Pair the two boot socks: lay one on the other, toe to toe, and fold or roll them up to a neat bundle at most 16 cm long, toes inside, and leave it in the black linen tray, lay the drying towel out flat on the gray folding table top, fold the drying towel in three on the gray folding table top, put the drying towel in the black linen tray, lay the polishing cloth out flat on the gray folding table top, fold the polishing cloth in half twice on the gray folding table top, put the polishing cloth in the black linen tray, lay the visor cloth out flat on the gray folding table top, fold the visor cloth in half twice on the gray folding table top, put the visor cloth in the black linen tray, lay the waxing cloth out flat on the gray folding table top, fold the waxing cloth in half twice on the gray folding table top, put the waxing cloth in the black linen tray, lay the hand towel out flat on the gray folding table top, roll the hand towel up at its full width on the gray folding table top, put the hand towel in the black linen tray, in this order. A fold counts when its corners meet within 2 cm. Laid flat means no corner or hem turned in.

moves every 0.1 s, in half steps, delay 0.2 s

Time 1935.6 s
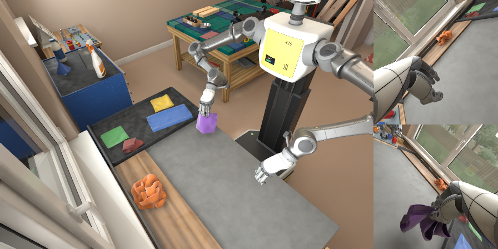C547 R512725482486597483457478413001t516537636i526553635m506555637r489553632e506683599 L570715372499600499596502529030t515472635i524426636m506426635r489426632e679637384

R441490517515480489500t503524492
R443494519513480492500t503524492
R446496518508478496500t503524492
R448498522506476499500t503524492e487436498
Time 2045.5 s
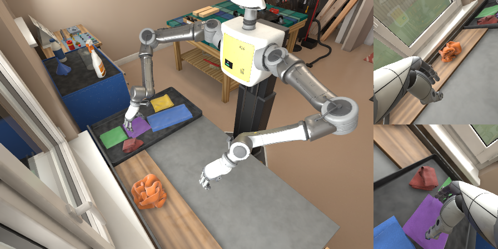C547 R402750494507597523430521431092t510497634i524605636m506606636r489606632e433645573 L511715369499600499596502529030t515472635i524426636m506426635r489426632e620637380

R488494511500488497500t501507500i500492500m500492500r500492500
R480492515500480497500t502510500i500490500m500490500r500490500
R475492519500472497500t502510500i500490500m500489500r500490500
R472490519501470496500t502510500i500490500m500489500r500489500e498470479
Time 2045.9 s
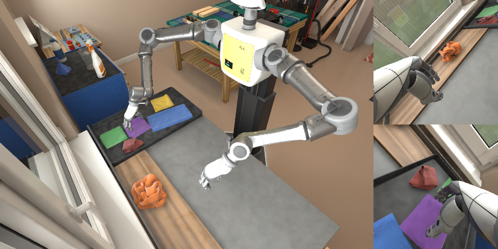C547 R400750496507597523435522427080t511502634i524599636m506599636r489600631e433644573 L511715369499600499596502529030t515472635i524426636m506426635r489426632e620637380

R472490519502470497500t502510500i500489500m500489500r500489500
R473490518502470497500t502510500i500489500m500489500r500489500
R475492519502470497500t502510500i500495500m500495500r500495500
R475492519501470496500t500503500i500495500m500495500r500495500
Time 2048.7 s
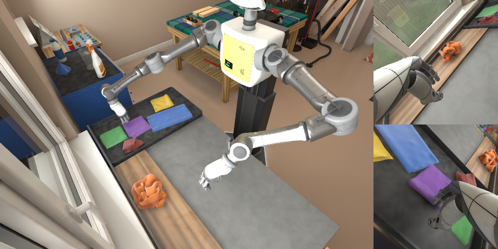C547 R371755516474594521568533435039t514523634i525578635m506579635r489579632e441668543 L511716368499600499596502529030t515472635i524426636m506426635r489426632e620638380

hold
hold
hold
hold
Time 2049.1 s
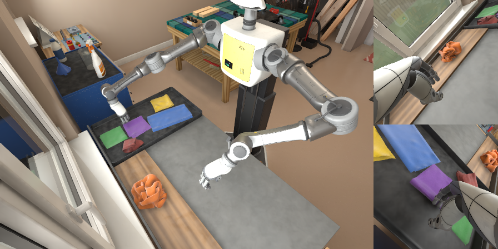C547 R371755517473594522568535436039t514523634i525578635m506579635r489579632e441669544 L511715369499600499596502529030t515472635i524426636m506426635r489426632e620638380

R508494503e505500486
hold
hold
R508496503
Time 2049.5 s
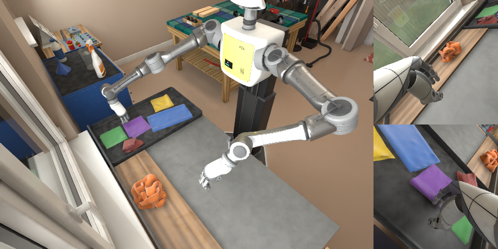C547 R371755517473594522568535436039t514523634i525578635m506579635r489579632e441669543 L511715369499600499596502529030t515472635i524426636m506426635r489426632e620637380

hold
hold
R508502503500508500500
R510510500500518500500
R510508500498514499500e505508489
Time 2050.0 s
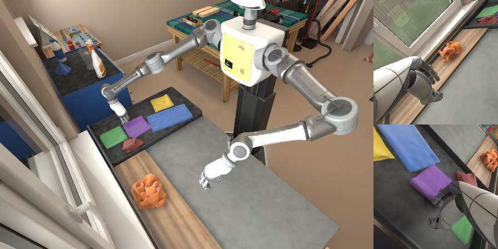C547 R371755516473594522568535436039t514523634i525578635m506579635r489579632e442669542 L511715369499600499596502529030t515472635i524426636m506426635r489426632e620637380

R509502501498506499500
hold
hold
hold
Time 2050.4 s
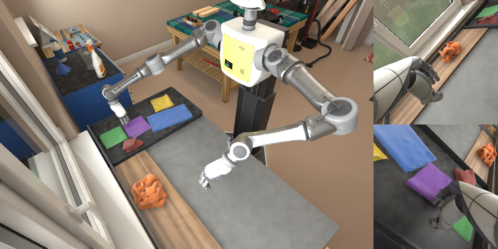C547 R371757516476594524562534430039t514523634i525578635m506579635r489579632e442670541 L511715369499600499596502529030t515472635i524426636m506426635r489426632e620638380

R508496506
hold
R508494503 L500500503
Re508494464 L500506503
Re511496446 L502516501e494518498
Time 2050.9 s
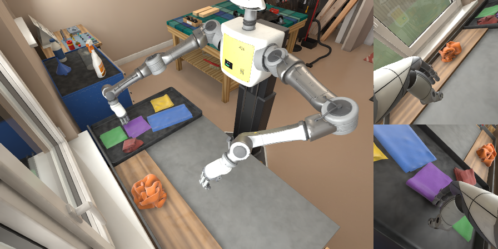C547 R371757516476594524562534430039t514523634i525578635m506579635r489579632e442670541 L511715369499600499596502529030t515472635i524426636m506426635r489426632e620638380

Re511502454 L502524501e494526498
Re506506470 L502528501e494532498
Re504508481 L500524503e494532498
R504498505 L502518504
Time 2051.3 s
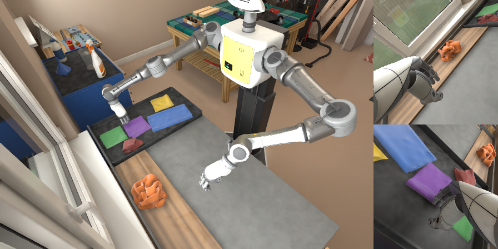C547 R372756516475594523562534430039t514523634i525578635m506579635r489579632e444669531 L511719368499600499596502529030t515472635i524426636m506426635r489426632e620641380

Re499512504 L502510504e494516498
hold
hold
hold
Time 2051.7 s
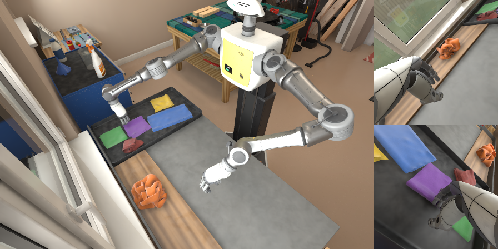C547 R372756516476594524562534430039t514523634i525578635m506579635r489579632e445670527 L512723369499600499596502529030t515472635i524426636m506426635r489426632e620645380

L500498503
hold
hold
Re495498511
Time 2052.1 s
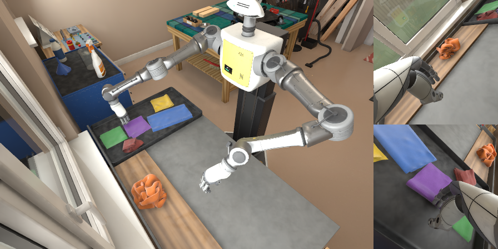C547 R372756516476594524562534430039t514523634i525578635m506579635r489579632e445670527 L512723369499600499596502529030t515472635i524426636m506426635r489426632e620645380

hold
Re492496514
hold
Re493500517
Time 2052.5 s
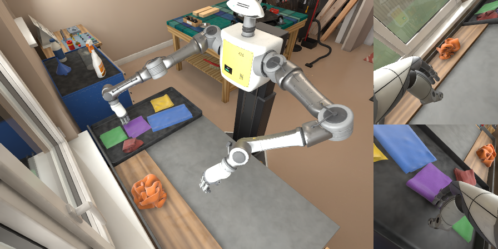C547 R372757516476594524563534430039t514523634i525578635m506579635r489579632e445669527 L511724369499600499596502529030t515472635i524426636m506426635r489426632e620646380

R503496502
Re493502517
hold
Re496508517
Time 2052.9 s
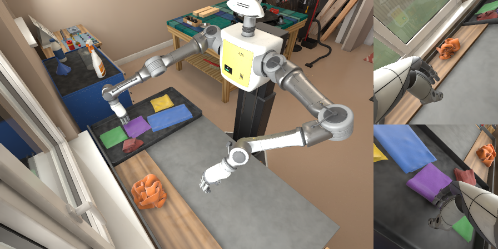C547 R372756516476594524562534430039t514523634i525578635m506579635r489579632e444667529 L511723369499600499596502529030t515472635i524426636m506426635r489426632e620645380

hold
Re497512515
hold
Re498516513
